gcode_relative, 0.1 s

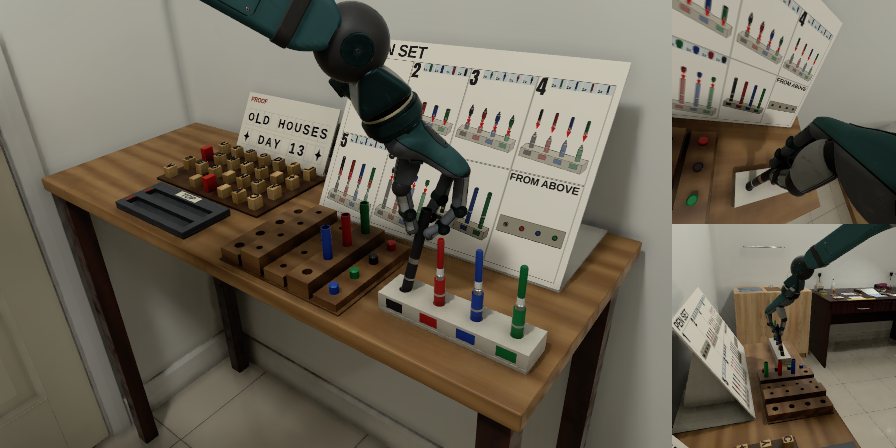R 677 -207 919, -16 7 -98, 92 -35 -17, 1, tips 16 38 123, 25 51 126, 5 56 125. Camera 322 -692 1257, 39 78 -48, 88 -48 -7

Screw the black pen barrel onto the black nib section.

G91 G1 X-2.4 Y-3.6 Z0.1 A1.4 B-1.1 C-3.5 S0.0
